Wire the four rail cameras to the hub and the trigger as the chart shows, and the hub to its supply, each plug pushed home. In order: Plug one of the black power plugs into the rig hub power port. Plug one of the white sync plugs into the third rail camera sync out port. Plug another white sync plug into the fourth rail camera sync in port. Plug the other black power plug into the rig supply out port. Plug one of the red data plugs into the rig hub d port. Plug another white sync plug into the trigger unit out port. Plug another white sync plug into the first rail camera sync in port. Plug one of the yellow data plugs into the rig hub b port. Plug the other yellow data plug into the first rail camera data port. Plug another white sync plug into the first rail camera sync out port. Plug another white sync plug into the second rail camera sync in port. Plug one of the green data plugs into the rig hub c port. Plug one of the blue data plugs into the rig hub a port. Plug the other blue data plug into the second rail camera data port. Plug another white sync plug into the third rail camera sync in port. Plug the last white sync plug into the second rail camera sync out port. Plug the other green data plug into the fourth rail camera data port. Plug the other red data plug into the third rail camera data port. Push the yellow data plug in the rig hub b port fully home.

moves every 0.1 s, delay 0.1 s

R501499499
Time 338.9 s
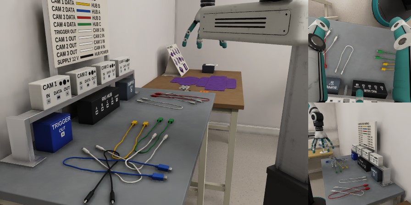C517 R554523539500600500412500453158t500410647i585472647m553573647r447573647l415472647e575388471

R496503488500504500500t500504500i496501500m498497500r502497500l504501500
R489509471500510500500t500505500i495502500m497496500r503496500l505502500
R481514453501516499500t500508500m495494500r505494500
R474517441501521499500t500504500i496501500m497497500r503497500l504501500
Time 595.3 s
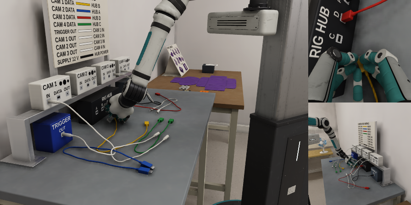C517 R457595517460559570508578438017t500482644i513495643m511509642r486511643l486495642e530470494

R515502488502500492500i499501500m497502501r505501500l500501501
R508502495t500501500i499501500m497501501r506501500l501501500
Ri498502499m497501500l501502499
R503501501500500499500t500502499m497501500r504500499l502502499
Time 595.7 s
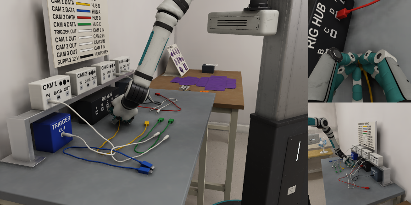C517 R461596513464560571514579440014t500483644i512495643m510508642r487508643l487494643e531470490

R502500502t500501500i500501500m498502501r505503500l500502500
R502498503t500498502i503500502m500505503r503506502l497501502
R501495504t500492503i510498503m504510504r499511503l491499503
R501493505t500491502i512498503m505511503r496510503l489498503
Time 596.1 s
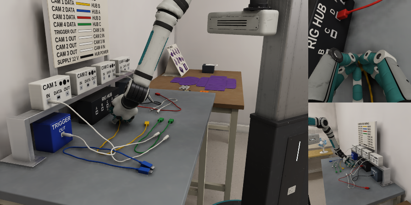C517 R462595513464560571514579441015t500483645i513495644m509510643r487510644l486495644e531470490

R501491505t500494501i508498502m505510503r498509503l492498502
R501487504i504499501r499508502
R500483502497500497500t500498501i503499501m502504501r500505501l497499501
R499480501492500491500t500494500i506498500m503505500r498505500l494498500
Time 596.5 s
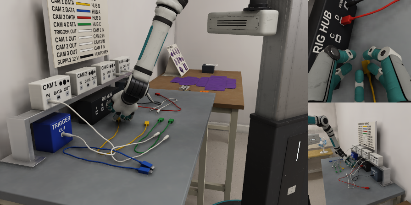C517 R461591514465561571515579440034t500476647i523493646m514520647r485521647l477493646e531465491

R498481501490499489500t500491500i509497500m505506500r496506499l491497500
R499485501492499491500t500489500i511496500m506508500r494507500l490496500
R500491501494500494500m505507500r495506500l492497500
R500495500496500496500
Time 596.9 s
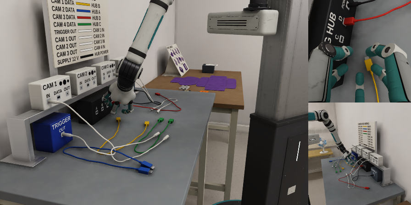C517 R461584514473573563526568431052t500465647i532490647m520527647r481527647l468490647e530454495

R500497500498500497500
Rr499501500
R501499501
hold
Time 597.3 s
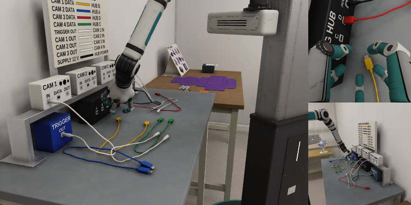C517 R461584514476576561528565430059t500463647i535488647m522530647r478530647l465488646e530451497

Rt500501500i499500500m500499500r500499500
R504489498500505500500
R509473494500512500500t500505498i494502498m497495498r504495498l505502498
R506478495500514501500t500502500i498501500m499499500r501498500l501501500
R499500501500513500500t500502500i498501500m499499500r501498500l501501500
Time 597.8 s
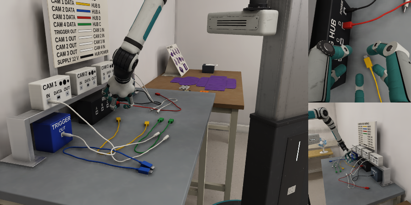C517 R463577513482576563520565427053t500466646i532489646m521528646r480528646l467489646e531448496

R494515506500509499500t500504499i495502499m497496499r503496499l505501499
R493516506500505500500t500499500i501500500m500501500r501500500l499499500
R496510504t500499500i501500500m500500501r500501500l500500501
R499507502t500498501
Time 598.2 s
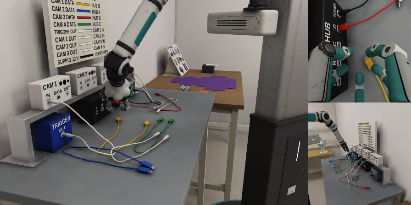C517 R460582515490576565512565425049t500467646i531490646m519527646r481526646l468489646e529456497

hold
R501501501
hold
hold
R501501500
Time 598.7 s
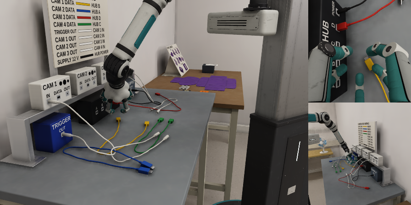C517 R460584515489576564512565425052t500466647i532490646m520528647r480527646l467489647e529458498

R502511503500498500500
R502522505500496500500
R502524505500496500500
R501520502t500502500i500500501m498498500r500499501l502501500
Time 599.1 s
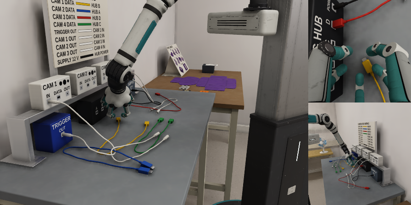C517 R460590516487576564514565426052t500466647i532490646m520528647r480527646l467490647e528462498

R501513500t500501499m499498499r500500501l502500499
R502507498500499500500t500504499i495502499m496494498r503495499l506502498
R503505497t500507498i491503497m494493497r506494497l510503497
R503505497t500505499i493502497m496496498r504497498l507502498
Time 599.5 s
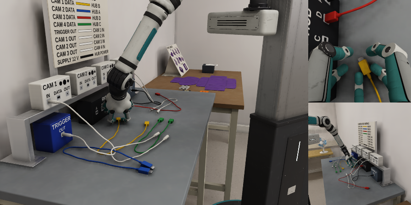C517 R460595516486576564516565426044t500469646i530490646m518523645r481522646l471491646e528467498

R503504498t500505498i494502497m496496498r504498498l506502498
R503504498t500501500i498500500m498500500r502501500l501500500
R502504498t500502500i498501500m497500500r503501500l502501499
R502504499t500501500l502501499
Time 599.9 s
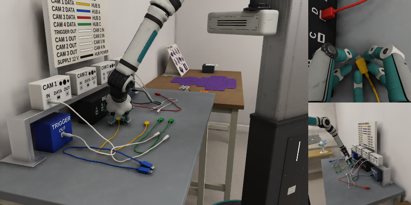C517 R461597514486576564516565426031t500474645i524492644m515515643r484516643l477492644e529469497

R502505500t500503499i496501499m496501500r504502500l504501499
Rt500503499m496501500
R501504501r504503501
R501502501t500502500i498501500m495503501l502501500
